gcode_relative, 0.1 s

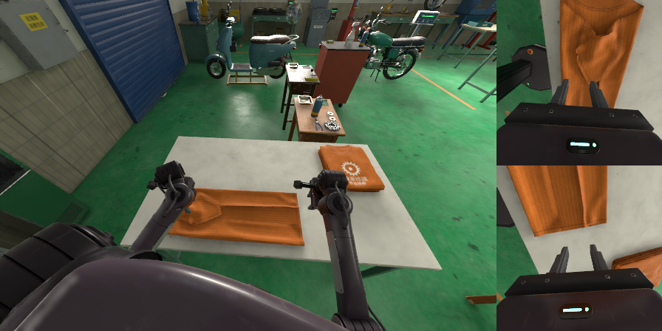R 531 -98 188, 20 5 -98, 95 23 21, 41. L 341 355 202, 4 0 -100, 97 23 4, 40. Base. Head 20 49. Camera 124 29 802, 62 23 -75, 34 -94 0

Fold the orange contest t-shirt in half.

T1 G91 G1 X0.7 Y0.0 Z-0.4
T2 G91 G1 X0.6 Y0.1 Z-0.3
M100 (base) 6.3 3.3 -2.7
